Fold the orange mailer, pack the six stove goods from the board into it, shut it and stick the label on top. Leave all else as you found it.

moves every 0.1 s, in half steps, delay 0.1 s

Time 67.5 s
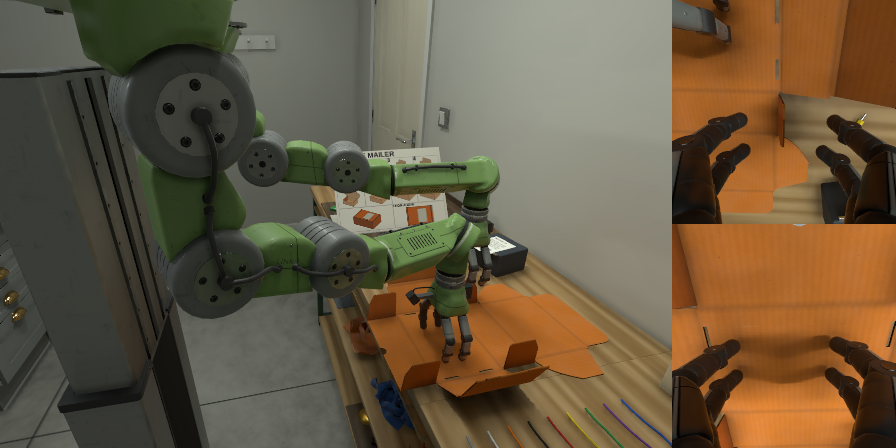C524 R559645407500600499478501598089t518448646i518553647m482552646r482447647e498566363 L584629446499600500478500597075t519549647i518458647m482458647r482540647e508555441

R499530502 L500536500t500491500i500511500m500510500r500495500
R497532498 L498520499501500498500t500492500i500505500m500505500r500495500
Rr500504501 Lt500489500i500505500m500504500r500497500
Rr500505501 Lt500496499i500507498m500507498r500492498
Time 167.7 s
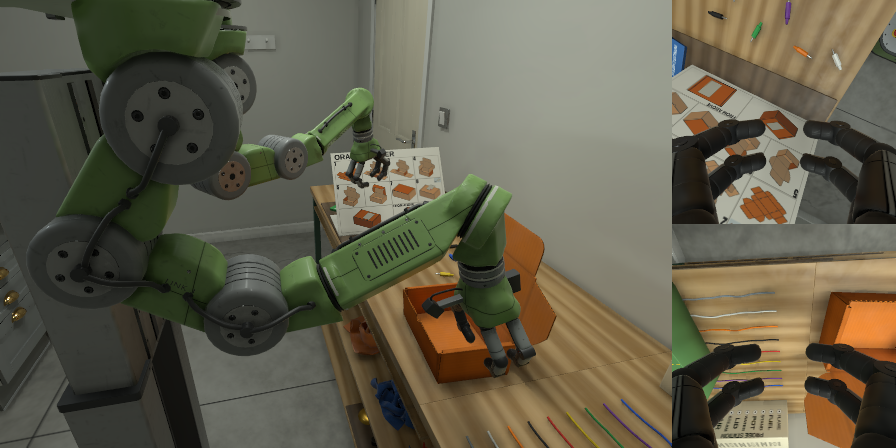C524 R562606358526597505480500598039t519472631i518528631m482528631r482472630e474569340 L528593530516597518417523449033t519525630i518475631m482475631r482524631e469554463

L499500497
hold
R499500497 L499498497
hold
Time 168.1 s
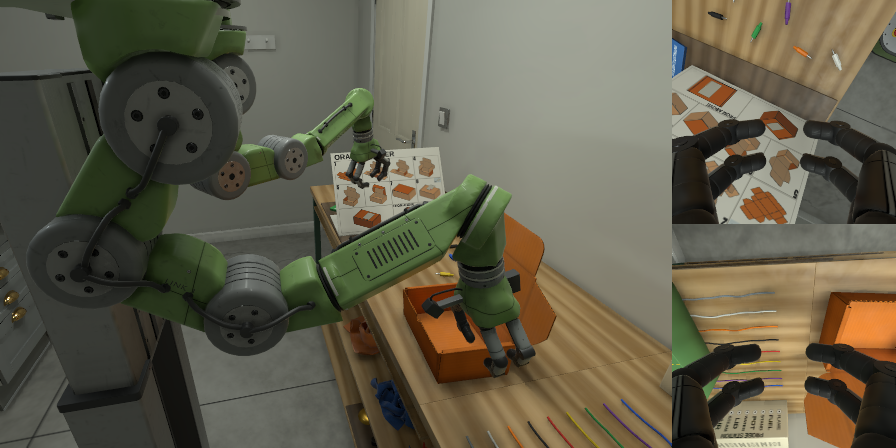C524 R562606358526597505480500598039t519472631i518528631m482528631r482472630e474569340 L529593530516597518417523449033t519525630i518475631m482475631r482524631e469554463

hold
Lt500502502i500498502m500499502r500502502
Lt500511509i500488510m500488510r500512510
Lt500528517i500470517m500470517r500530517
Lt500538514i500462514m500462514r500538514
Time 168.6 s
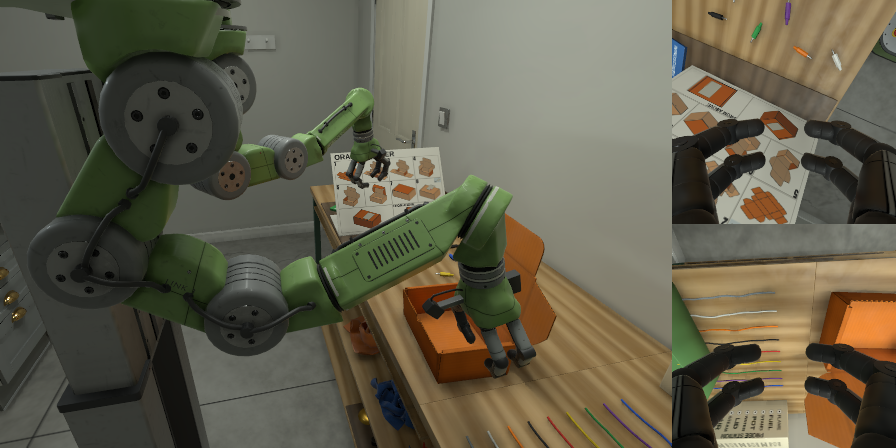C524 R562606358526597505480500598039t519472631i518528631m482528631r482472630e474569340 L529593530516597518417523449046t519531636i518469637m482469637r482531637e469554463

Lt500533507i500467507m500467507r500533507
Lt500522500i500478500m500478500r500523500
Lt500512499i500489499
Lm500495499
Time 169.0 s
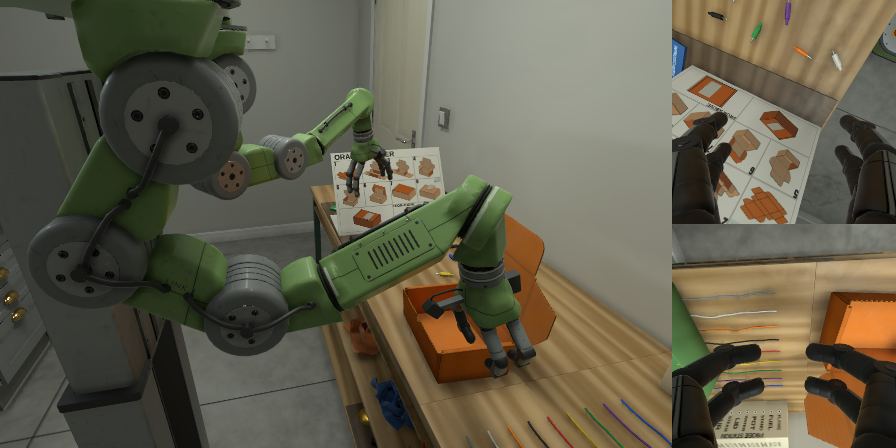C524 R562606358526597505480500598039t519472631i518528631m482528631r482472630e474569340 L529593530516597518417523449125t519570647i518429647m482429647r482571647e469554463

hold
B499501498
B497505493
B494511485
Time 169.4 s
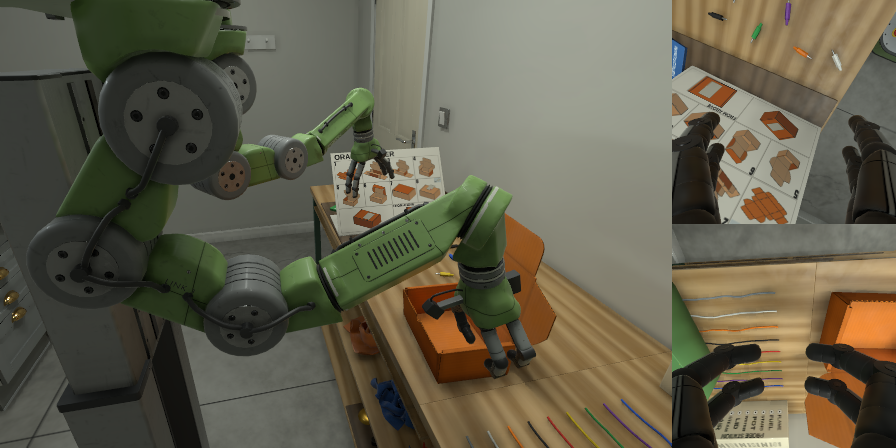C524 R561606357526597505481500598039t519472631i518528631m482528631r482472630e473569341 L529593529516597518417523449126t519574647i518426647m482426647r482574647e469554463

B491517476
B488523468
B484529460
B482534452
